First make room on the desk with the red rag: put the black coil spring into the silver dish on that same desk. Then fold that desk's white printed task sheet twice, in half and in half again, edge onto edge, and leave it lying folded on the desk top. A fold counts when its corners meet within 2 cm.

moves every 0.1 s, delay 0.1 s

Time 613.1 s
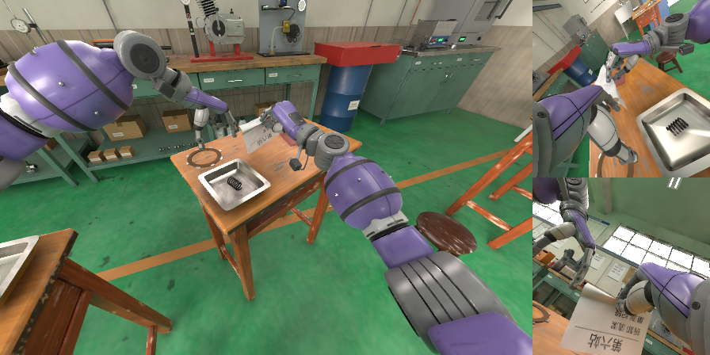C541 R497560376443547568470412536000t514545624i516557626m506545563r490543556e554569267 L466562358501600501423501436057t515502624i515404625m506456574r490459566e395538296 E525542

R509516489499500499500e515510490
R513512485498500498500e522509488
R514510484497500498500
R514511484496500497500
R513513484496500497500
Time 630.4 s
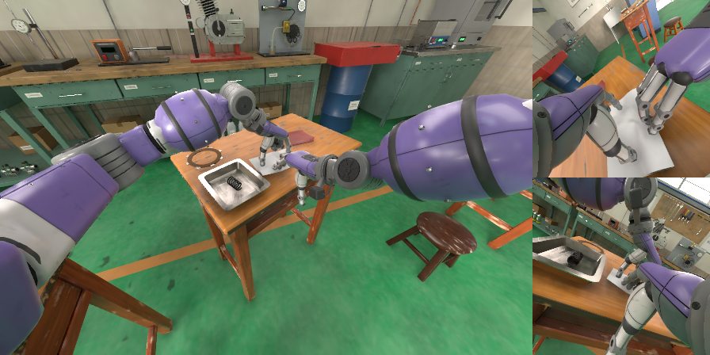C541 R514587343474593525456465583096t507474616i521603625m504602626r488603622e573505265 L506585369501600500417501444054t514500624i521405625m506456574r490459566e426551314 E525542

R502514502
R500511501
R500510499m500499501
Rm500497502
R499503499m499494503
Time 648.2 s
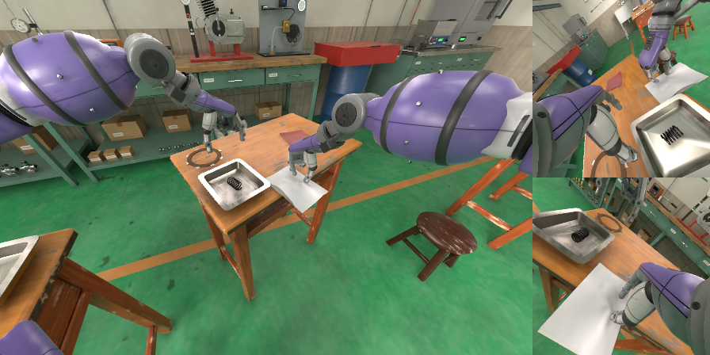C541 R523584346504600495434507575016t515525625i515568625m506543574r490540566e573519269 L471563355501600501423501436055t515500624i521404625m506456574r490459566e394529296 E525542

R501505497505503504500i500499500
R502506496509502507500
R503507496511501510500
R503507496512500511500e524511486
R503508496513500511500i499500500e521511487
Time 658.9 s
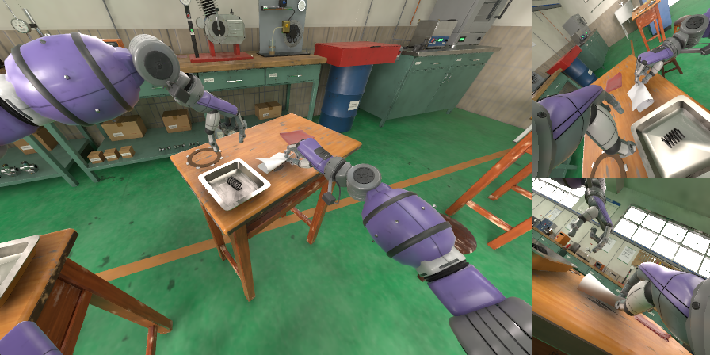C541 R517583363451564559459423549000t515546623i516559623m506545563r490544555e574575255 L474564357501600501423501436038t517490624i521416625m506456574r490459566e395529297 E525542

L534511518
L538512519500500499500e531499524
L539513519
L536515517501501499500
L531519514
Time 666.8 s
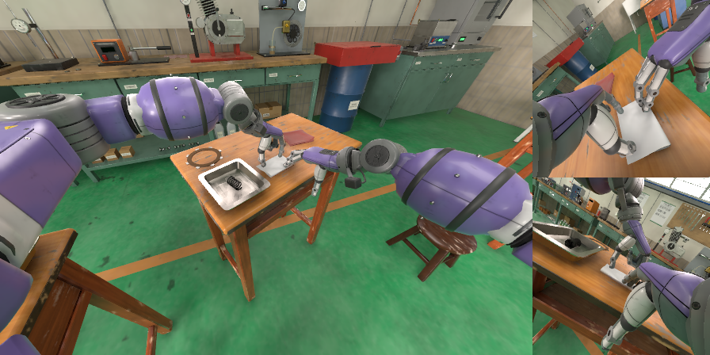C541 R524590349470593520438465571096t515488623i521608623m504609625r488608622e588548258 L503585368502600501429502429038t517489624i521416625m506456574r490459566e419534314 E525542

R502513499i500497501m499496501
R502512499i500495502m499494502r499497500
Ri500494502r499496501
R501503499i500493502m499492502r499495501
R500495500i500492503m499491503
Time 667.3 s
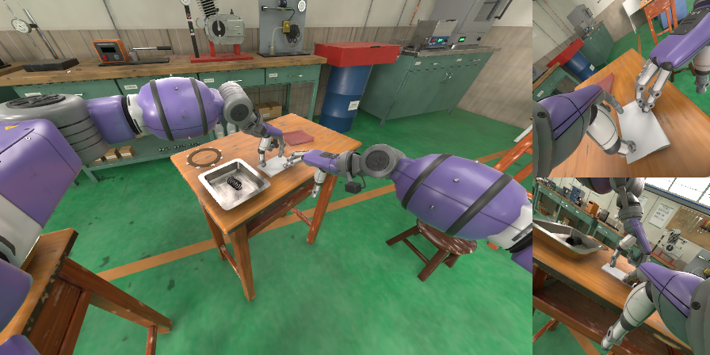C541 R525591349469593522439463570096t515487623i521610623m504611624r488610620e588550258 L503585368502600501429502429037t517488624i521416625m506456574r490459566e419534314 E525542

R495490499i500492503m499491503r499495501
R489489497r500498501
R485493494i500499500r501501500
R485498492i500503499m501502499r501502500
R492503492i500504498m501504498e502494499
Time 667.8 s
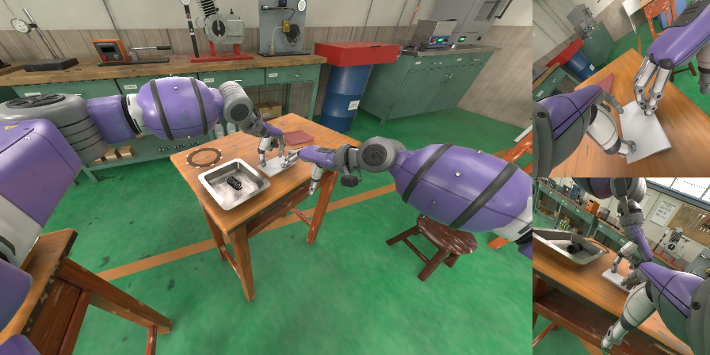C541 R521587347470594519438466571096t515488623i521601626m503601627r487605622e588545259 L503584368502600501430502429037t518489624i521416625m506456574r490459566e419534314 E525542

R500508494i500503499m501504499r500501500
R504511496
R503512497m500501500
R502512498
R501513498
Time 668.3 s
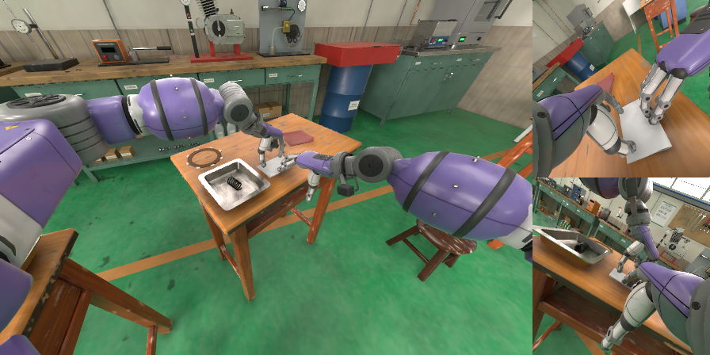C541 R520590345470593520438465571096t515488623i521607624m504608625r488607622e589546257 L503585368502600501430502429037t518489624i521416625m506456574r490459566e419534314 E525542

R501513498
R501511499i499495502m499495502
R500504500m499494502
R499495500i499493502m499492502r500497501
R494490499i500493502r500497501
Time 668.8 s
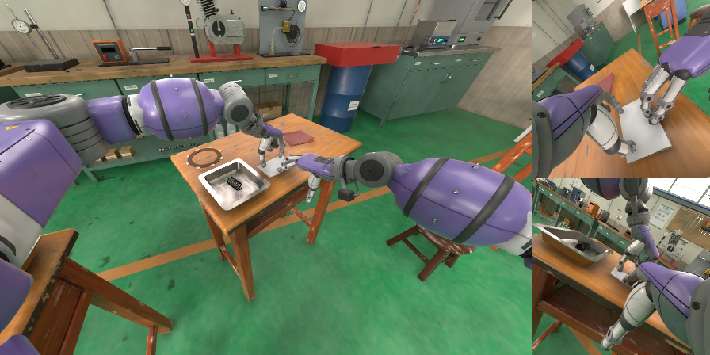C541 R520591344469593521439463570096t515487623i521609623m504610624r488609621e590547257 L503585368502600501430502429037t518488624i521416625m506456574r490459566e419534314 E525542

R488489496i500495502m500493501
R484493493i500500501r500501500e499485504
R485498492i500502499m501502500r500501500
R492503493i500502499m501504499
R500508494i500503499
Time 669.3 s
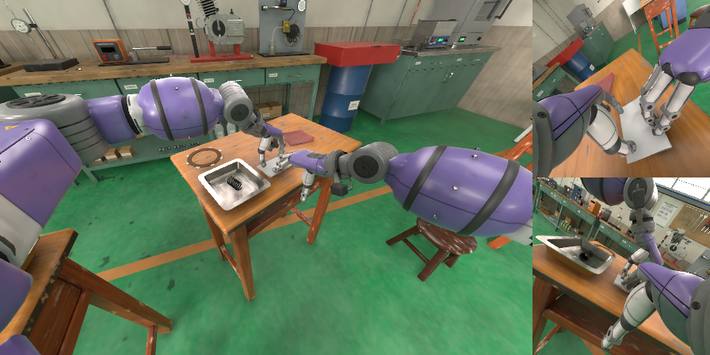C541 R514587342470594519438466571096t515488623i521602625m504603626r488607622e589541258 L503585368502600501430502429037t518489624i521416625m506456574r490459566e419534314 E525542

R504511496m500502500
R503512497i501504499
R502513498
R502514498
R501513499m499496501
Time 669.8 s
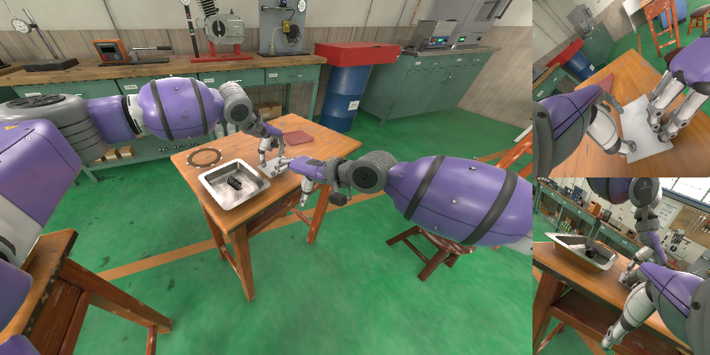C541 R515591340470593521439464570096t515488623i521608623m505609625r488608622e591543257 L503585368502600501430502429037t518489624i521416625m506456574r490459566e419534314 E525542

Rr500498500
Ri500497501m499494502r500497500
Ri500496501m499493502r499496501
Rm498492502
Ri500495502m498492503r499496501
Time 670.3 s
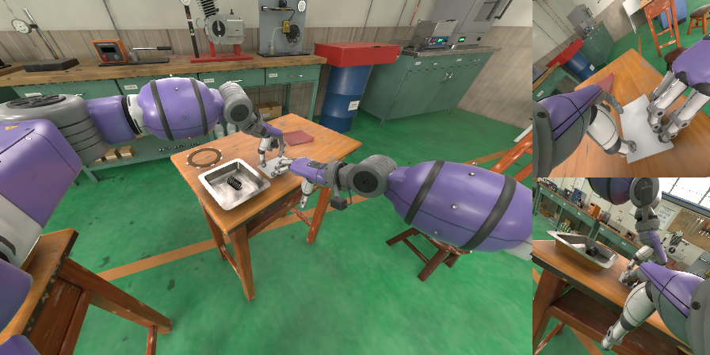C541 R515591340469592522439463570096t515487623i521608623m505610624r488609621e591545256 L503585368502600501430502429037t518489624i521416625m506456574r490459566e419534314 E525542

Rm498491503r500496501
Ri500495502r500496501
R501510499496501498500i500495502m499490503r500496502
R499505499496504498500r500496502
R497497498496508497500m499489503r500495501
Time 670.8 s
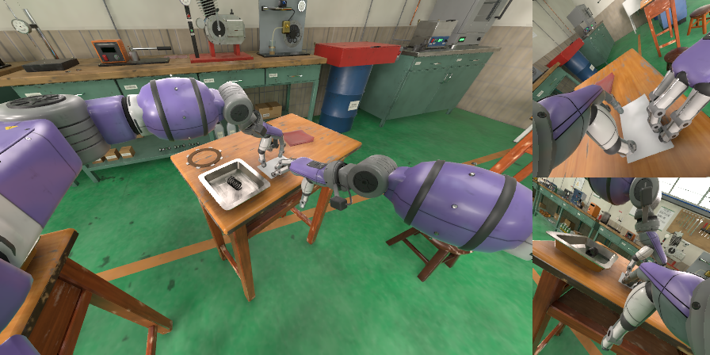C541 R515591340468592522439462570096t515487623i521607624m504609624r487608621e591545256 L503585368502600501430502429037t518489624i521416625m506456574r490459566e419534314 E525542

R497494497496508498500e500483503
R500493496m499490502
R501497496i500501500r500502500
R500503497i500503499m500496500r500503500
R499509498m500499500
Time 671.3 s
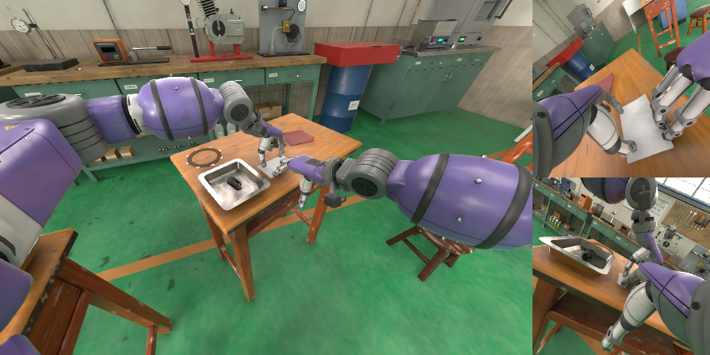C541 R514588338472593522445466576096t515488623i521603625m503600627r487604622e592539256 L503585368502600501430502429038t519489624i521416625m506456574r490459566e419534314 E525542

R500513498m500500499r500501500
R500515498m501500500
R500518499m501500500
R500517500
Rr500499500
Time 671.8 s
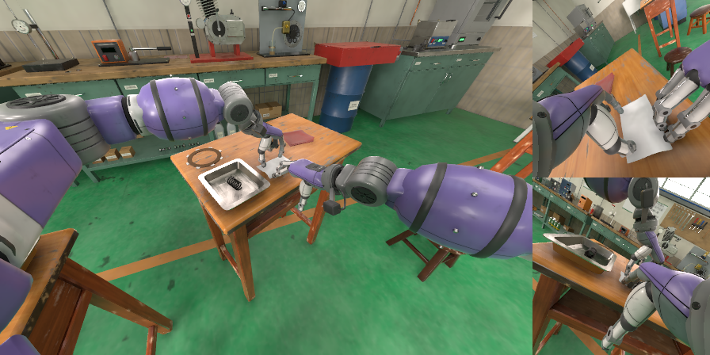C541 R514591338471592524445463575096t515488623i521605624m504607624r488608622e592543255 L503585368502600501430502429037t518489624i521416625m506456574r490459566e419534314 E525542

R499506500m500494503r500498500
R498496501r499497500
R501491505496500498500m500493503
R506488509m500494502
R511493510r500501500e499486503
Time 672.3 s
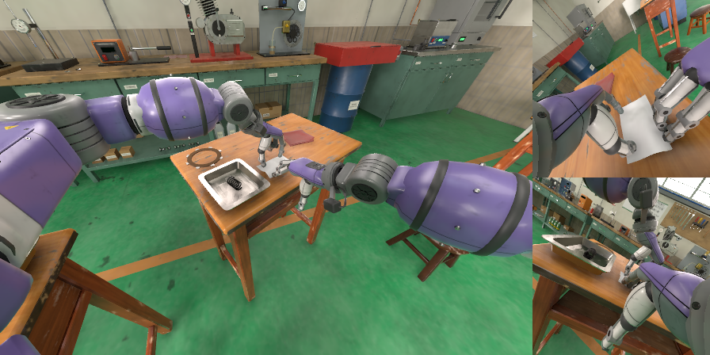C541 R514589338471593523445465576096t515487623i521606624m504604626r487606621e592541256 L503585368502600501430502429038t518489624i521416625m506456574r490459566e419534314 E525542

R512500510m500502499
R508508506m500504499
R504511503m500504499
R502514500m500503499
R502518499
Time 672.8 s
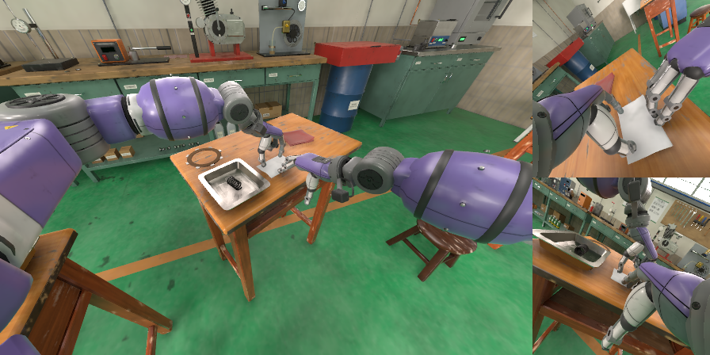C541 R519589341472593522445465576096t515488623i521606624m504605626r487607621e592539256 L503584368502600501430502429038t518489624i521416625m506456574r490459566e419534314 E525542

R501517498
R500513499r500498501
R499505500m499494502r500497501
R499495501m498493503r500496502
R503489505m498492503
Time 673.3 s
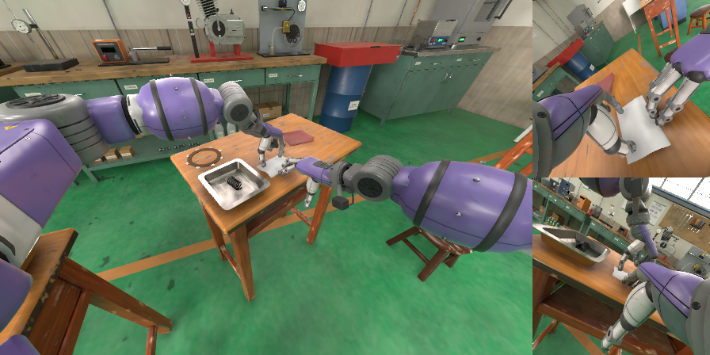C541 R519591341471592525445463575096t515487623i521607624m505611623r487609621e592541256 L503585368502600501430502429037t518489624i521416625m506456574r490459566e419534314 E525542

R508487509m499493502
R511493510m500496501r500500499
R512500510m501501499r500501499e498501501
R509509507m501503499
R504511503
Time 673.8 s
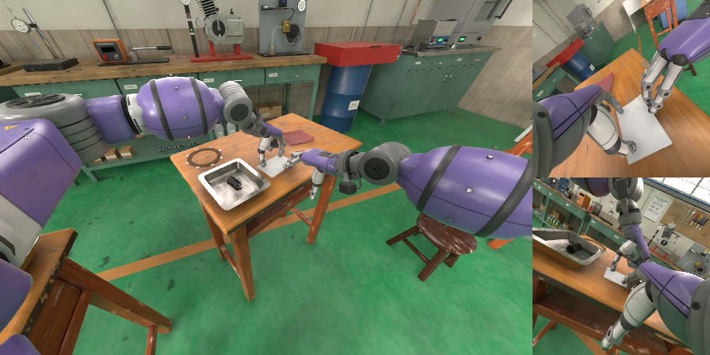C541 R523588345472594522445466576096t515488623i521606624m504603626r487606622e592539256 L503585368502600501430502429038t518489624i521416625m506456574r490459566e419534314 E525542

R501515500
R501516499m500501500
R501516498
hold
Rm499495502
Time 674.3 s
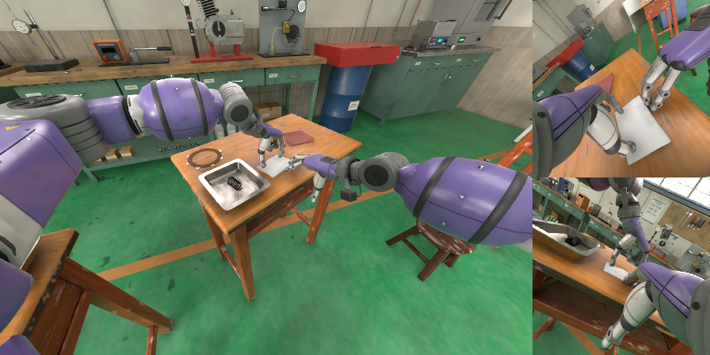C541 R524592346471592525446463575096t515488623i521607624m505611623r488608621e592543256 L503585368502600501430502429038t517489624i521416625m506456574r490459566e419534314 E525542

Rm499493503
Ri500498501r500498501
Rm498491503
Rm498491503
R500505499i500497501m498490503
R501497499m498489504r500498501
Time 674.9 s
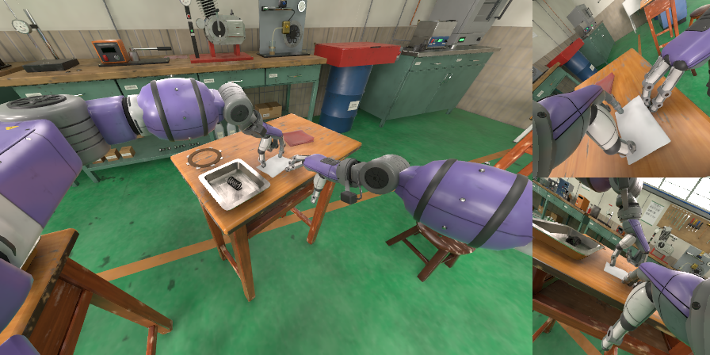C541 R524592346470592526446462575096t515487623i521607624m504611624r487608621e592544255 L503585368502600501430502429038t518489624i521416625m506456574r490459566e419534314 E525542

R503490506496495497500m499488503
R504486512497488498500m500489502 L500504500
R499489513498488500500i500501499m500496500r500501499
R495496511m501505498
R496505507m501507498e492500507
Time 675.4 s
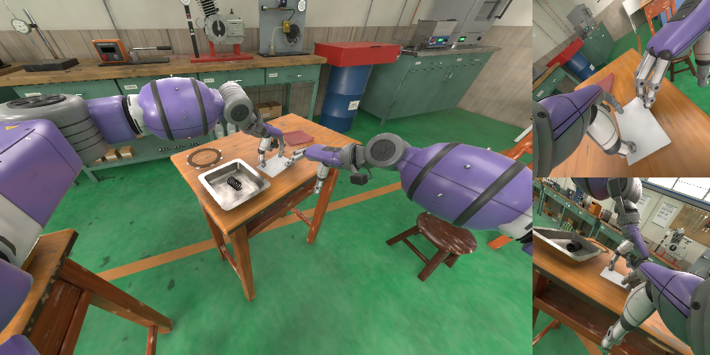C541 R525587349469593518436466568096t515488623i521604624m503599627r488606622e588546258 L503585368502600501430502429038t517490624i521416625m506456574r490459566e419534314 E525542

R499509504i500501500m501506499
R501511501
R501513499m500501500
R502514498
R502516498r500499501
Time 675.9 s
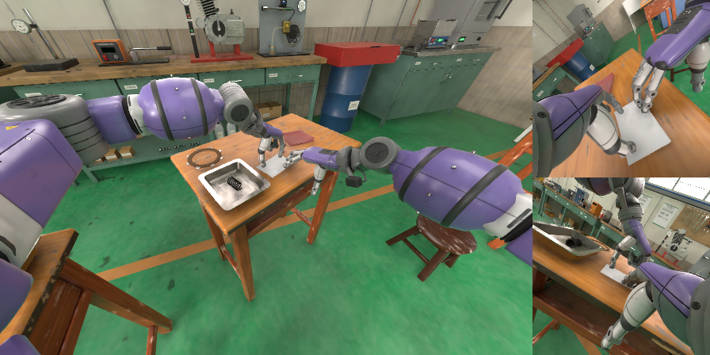C541 R524591350469593519436465568096t515488623i521606624m504608624r488608621e586548260 L503585368502600501430502429038t517489624i521416625m506456574r490459566e419534314 E525542

R501515499
Rm499496502r500496502
Rm499495502
R500512500i499497501m499494502r499494502
Rm498493502
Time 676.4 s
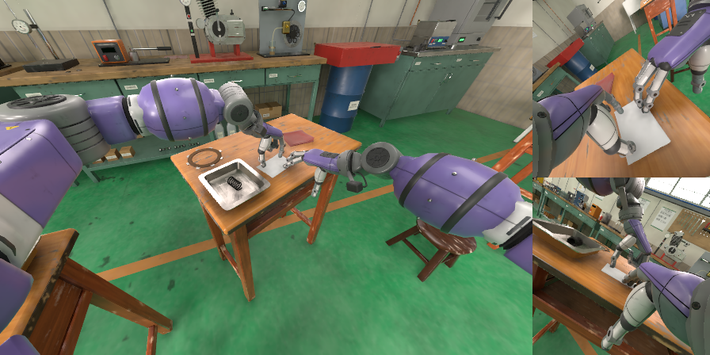C541 R525592350468592521436462567096t515487623i522608623m505610624r488610621e587550259 L503585368502600501430502429038t517489624i521416625m506456574r490459566e419534314 E525542

Ri499496501m498493503r499493502
Rm498492503
Rr500493502
Ri500496501m499492503
Ri500495501m498491503r500493501
Ri500493502
Ri499492502m498491503r500493501 L500502501
Ri499490503 L500496501
Ri500489503m498491503r500494502 L500489501
Ri500488503 L500482501
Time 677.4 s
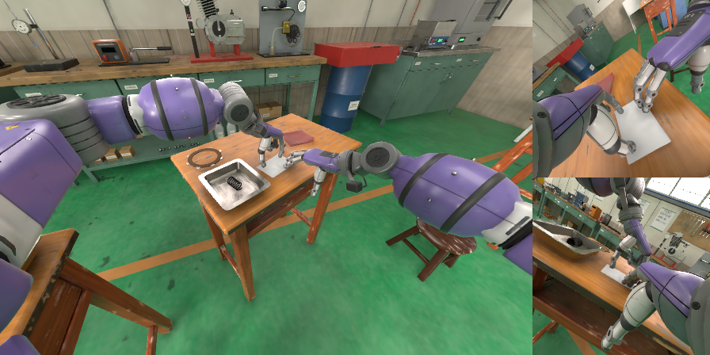C541 R524591350467592522436462567096t515488623i521604624m504607625r487606621e587550259 L503584368502600501430502429038t517489624i521416625m506456574r490459566e419534314 E525542

Ri500488503m498491503 L500480501
Rr500496501 L500481501
L500486501
hold
Rr501497501
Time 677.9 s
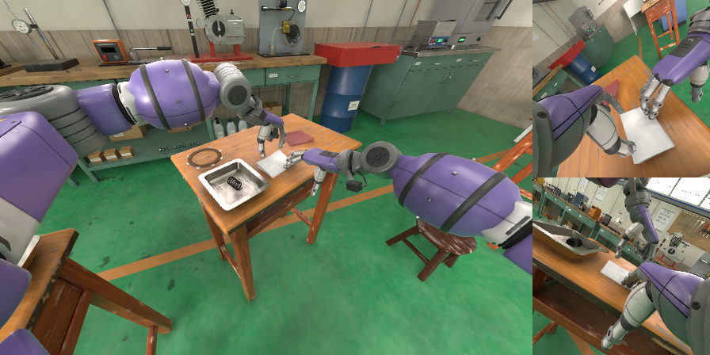C541 R524591351467592522437461567096t515488623i521603625m504606626r487605622e587550259 L502575368502600501430502429038t517489624i521416625m506456574r490459566e419531314 E525542

Rr501498501
R500501501500500500500
hold
Rr500501500
Rm499498500r499503499
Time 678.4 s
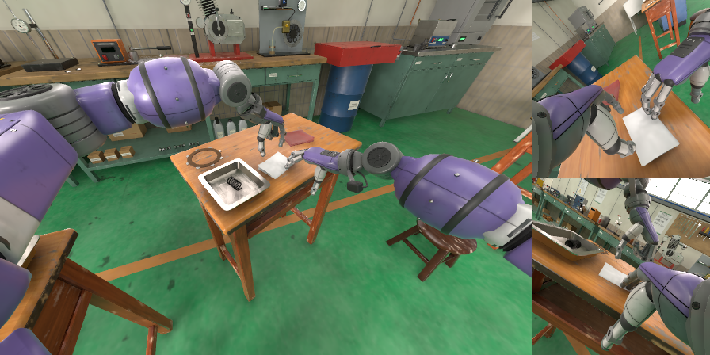C541 R524590351466591523437459566096t515488623i520596626m503601627r488603623e587551258 L502575368502600501429502429038t517489624i521416625m506456574r490459566e419531313 E525542

Rm499500500
Rm500501499
Ri501496501m500502499
Rm500502499
Ri500496501m500502499
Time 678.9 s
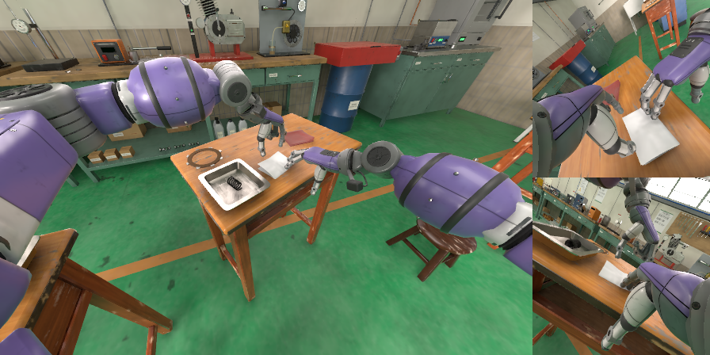C541 R524590351466591523437460567096t515488623i521597627m503603626r487606622e587550258 L502575368502600501430502429038t517489624i521416625m506456574r490459566e419531314 E525542

Rm501503499
Ri500497500
Rm501502500
Ri500498500
Ri500497501 L500500500
Ri500496501
hold
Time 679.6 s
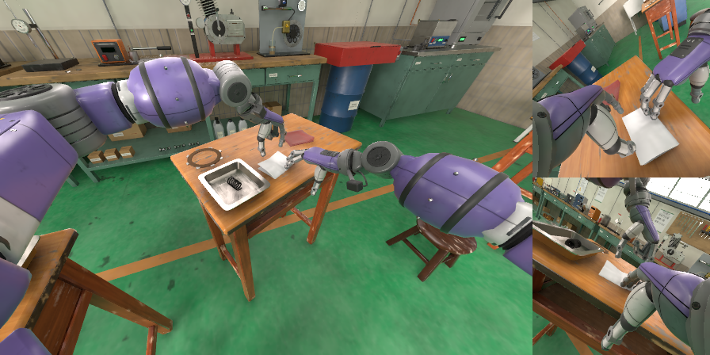C541 R524590351466591522437460567096t515488623i521598626m504606625r487606622e587550258 L502575368502600501429502429038t517489624i521416625m506456574r490459566e419531314 E525542

hold
hold
hold
hold
hold
Ri499495501
hold
hold
hold
Ri500495501
hold
hold
hold
hold
hold
hold
hold
hold
hold
hold
hold
hold
hold
hold
hold
hold
Ri500494501
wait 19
R501497499
R502490498
R503482497
R503479496i500506499
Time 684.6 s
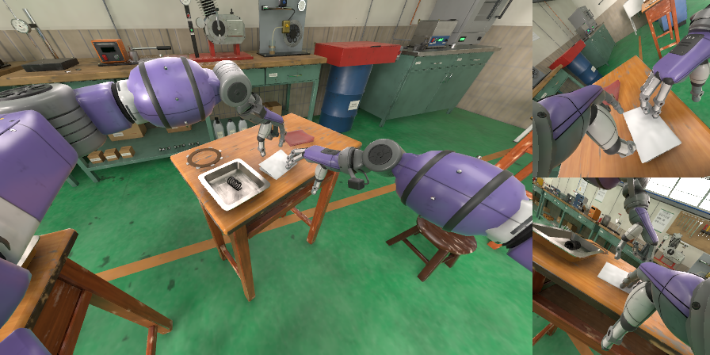C541 R524588350467592522437461567096t515488623i521593627m504606626r487606622e587549258 L502575368502600501430502429038t517489624i521416625m506456574r490459566e419531313 E525542

R506479494i500512498
R508482492i500512497e511487493
R510486491i500507498e511489492
R509491491
hold
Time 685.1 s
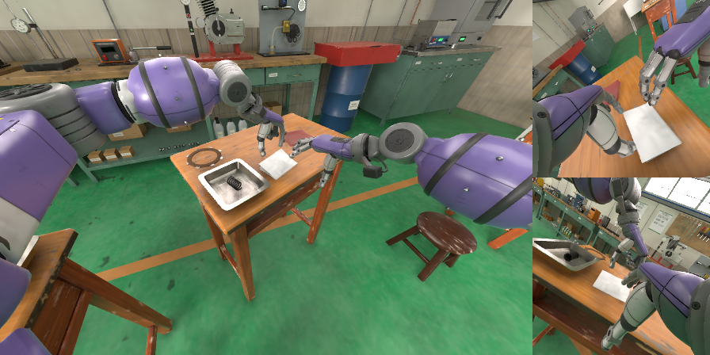C541 R528579347467592522437461567096t515488623i521604624m504606626r487606622e592542255 L502575368502600501430502429038t517489624i521416625m506456574r490459566e419531313 E525542

R501498498
R500500500
hold
hold
hold
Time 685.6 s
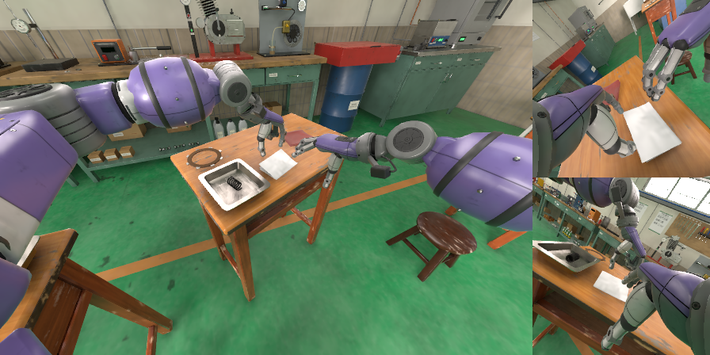C541 R529578345467592522437461567096t515488623i521606624m504606626r487606622e594542254 L502575368502600501430502429038t517489624i521416625m506456574r490459566e419531313 E525542

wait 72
R508496494499501498500
R517492487498502496500
R525488481498503495500 L503500496500499500500
R527488479497503494500e518481480 L507500492
R529487478497503494500e518479478 L511501488500498501500
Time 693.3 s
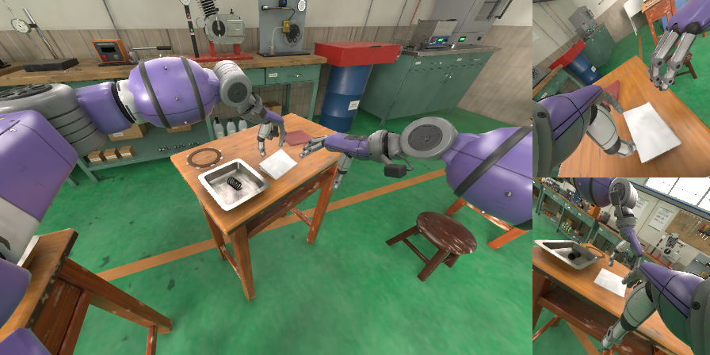C541 R535575341472594521437465569096t515488623i521606624m504606626r487606622e598538249 L503575367502600501430502429038t517489624i521416625m506456574r490459566e419531314 E525542

R529487478497503494500 L513501486500497501500
R528487478497503494500 L515502484500497501500
R526488480497502494500 L515503484500497501500
R521491484497502495500 L513509486499497501500
R516493488498501496500 L510515489
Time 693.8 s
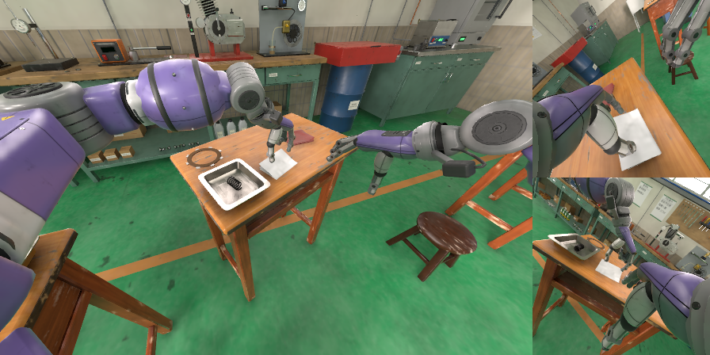C541 R550568330483597518437475574096t515488623i521606624m504606626r487606622e606529238 L509575360501600501433501426038t517489624i521416625m506456574r490459566e422530315 E525542

R508497494 L506518494
R502499498499500499500 L503517497
R500500500 L501514499
L501510500e500501500
L500506500
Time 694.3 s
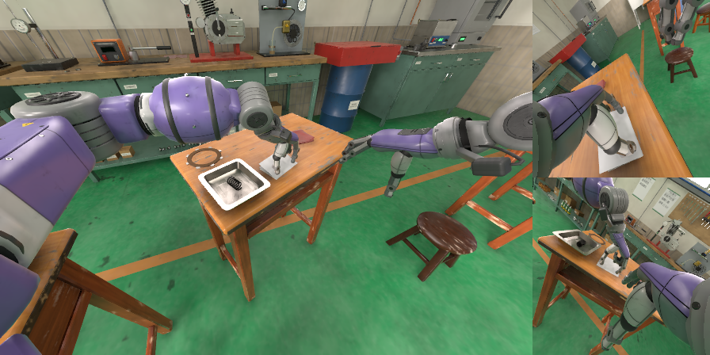C541 R554567326487598516437480575096t515488623i521606624m504606626r487606622e608527235 L512583357500600500434500425038t517489624i521416625m506456574r490459566e424534315 E525542

hold
R500500500
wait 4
L500501500
L500503500
L500504500
L500505500
L500506500
hold
hold
L499507500
hold
hold
hold
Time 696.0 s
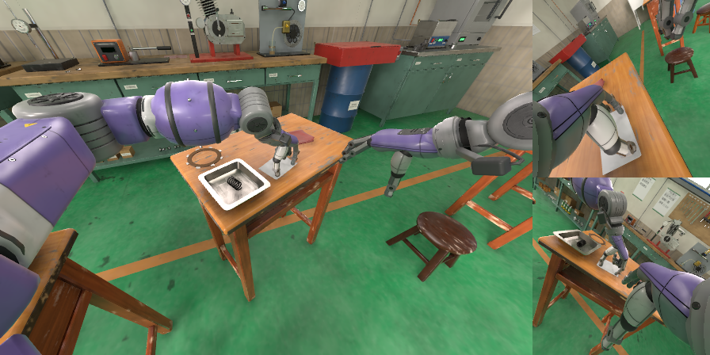C541 R554567326487598516437480575096t515488623i521606624m504606626r487606622e608528235 L513585357501600500434501425038t517490624i521416625m506456574r490459566e424534316 E525542

hold
hold
hold
hold
hold
hold
hold
hold
hold
hold
hold
hold
hold
hold
hold
hold
hold
hold
hold
hold
hold
hold
hold
hold
hold
hold
hold
hold
hold
hold
hold
hold
hold
hold
hold
hold
hold
hold
hold
hold
hold
hold
hold
hold
hold
hold
hold
hold
hold
hold
hold
hold
hold
hold
hold
Lt500492500i500507500
hold
Lt501493500
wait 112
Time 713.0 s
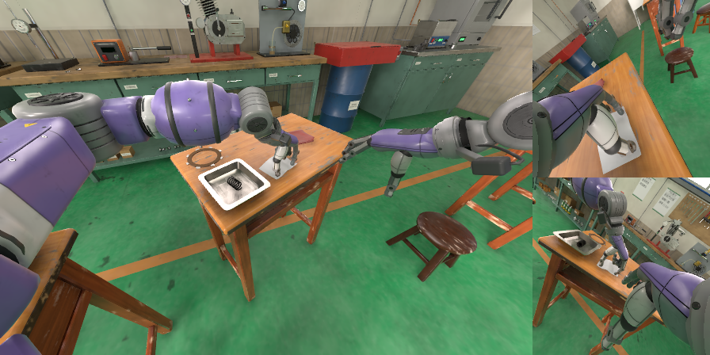C541 R554567326487598516437480575096t515488623i521606624m504606626r487606622e608528235 L513585357501600500434501425036t517489624i521419625m506456574r490459566e424534316 E525542

hold
hold
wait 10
L500503500
L500505500
L500504500
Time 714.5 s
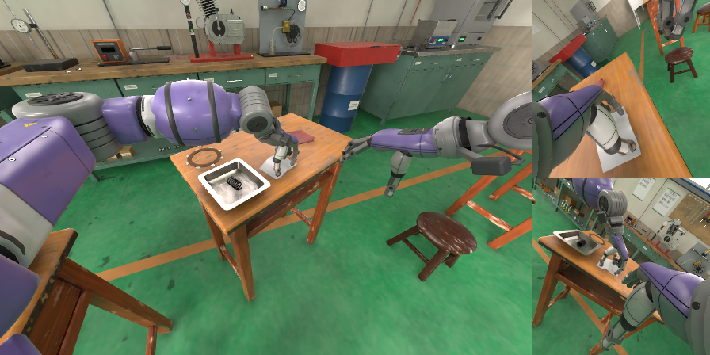C541 R554567326487598516437480575096t515488623i521606624m504606626r487606622e608528235 L512585357500600500434500425034t518487624i521420625m506456574r490459566e424534316 E525542

hold
L499503500
L499502500
hold
L500502500t500496500
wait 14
L500498500
L500492500
L500485500
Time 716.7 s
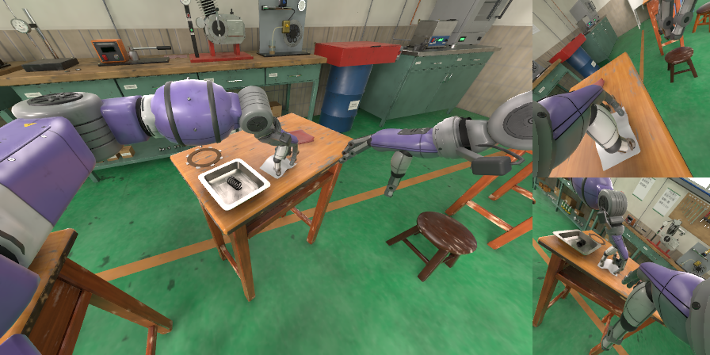C541 R554567326487598516437480575096t515488623i521606624m504606626r487606622e608527235 L512584357500600500434500424030t518484624i521422625m506456574r490459566e424534316 E525542

L500481499
L500478499
L500481500
L500489501
hold
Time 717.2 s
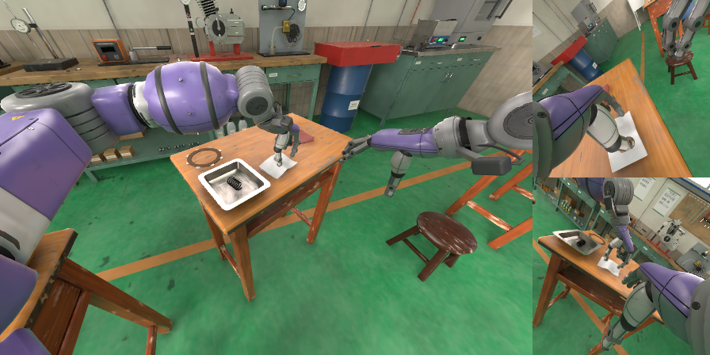C541 R554567326487598516437480575096t515488623i521606624m504606626r487606622e608527235 L512575356500600500434500425027t518482624i521423625m506456574r490459566e424530316 E525542

hold
hold
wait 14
L494490499t497508500i495493500
L488480499t497514500i495487500
L478476499500501500500t498514500i496488500
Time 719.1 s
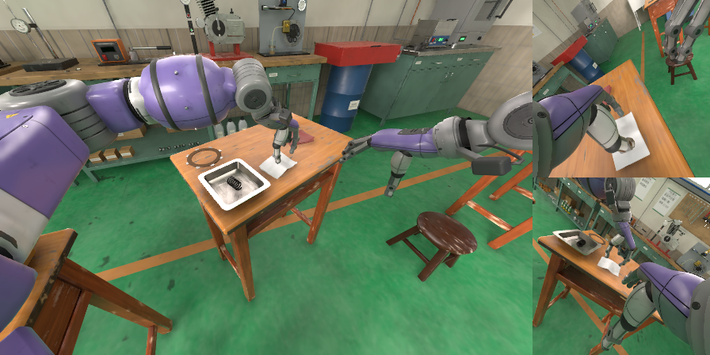C541 R554567326487598516437480575096t515488623i521606624m504606626r487606622e608527235 L511572356500600500434500425033t517486624i518419625m506456574r490459566e423530315 E525542

L470479499500503500500t499508500i498493500
L462485500500505500500
L459490501500505500500
L459493501500506500500
L458493501500506500500
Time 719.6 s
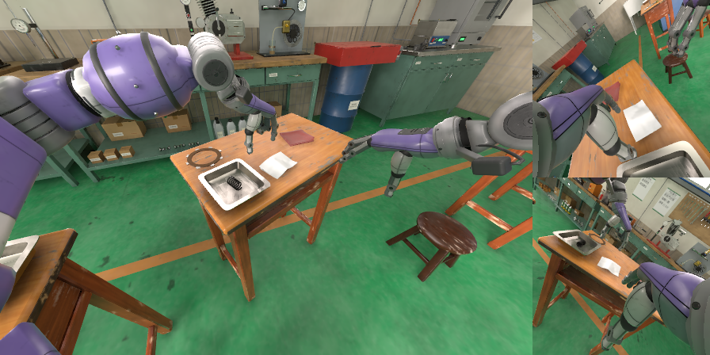C541 R554567326487598516437480575096t515488623i521606624m504606626r487606622e608528235 L494564356501600501430501429049t515497625i515409625m506456574r490459566e410528309 E525542

L460494501500505500500
L465495501500505500500
L471496501499504500500
L478497500499503500500
L488498500
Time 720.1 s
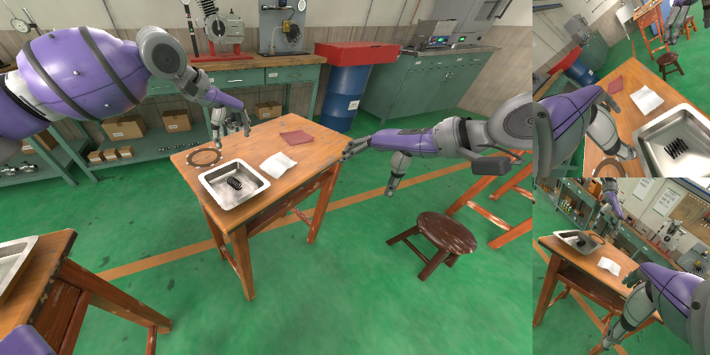C541 R554567326487598516437480575096t515488623i521606624m504606626r487606622e608528235 L475561357501600501424501436049t515497625i515409625m506456574r490459566e398529300 E525542

hold
hold
hold
hold
hold
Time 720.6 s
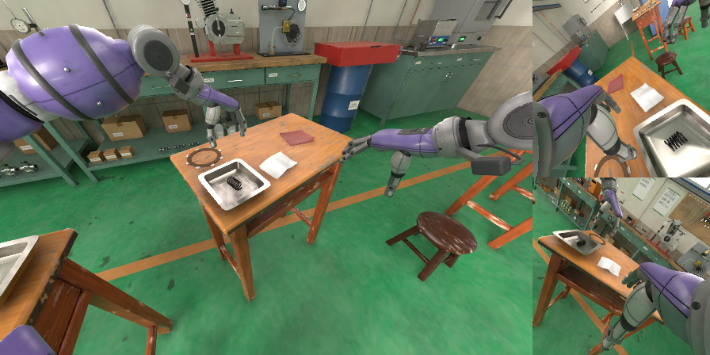C541 R554567326487598516437480575096t515488623i521606624m504606626r487606622e608528235 L473560357501600500423501436049t515497625i515409625m506456574r490459566e396529298 E525542

hold
hold
hold
hold
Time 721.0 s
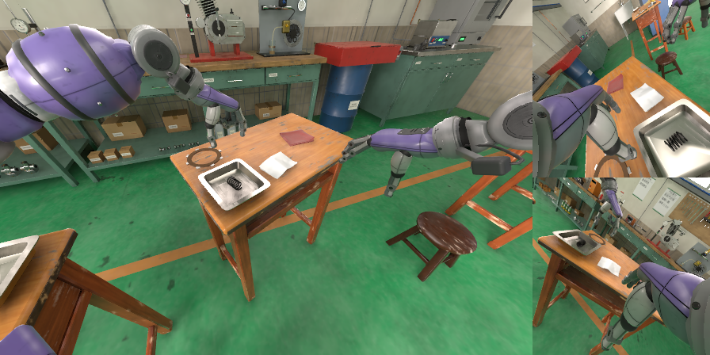C541 R554567326487598516437480575096t515488623i521606624m504606626r487606622e608527235 L473560357501600500423501436049t515497625i515409625m506456574r490459566e396529298 E525542

hold
hold
hold
hold
hold
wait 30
done
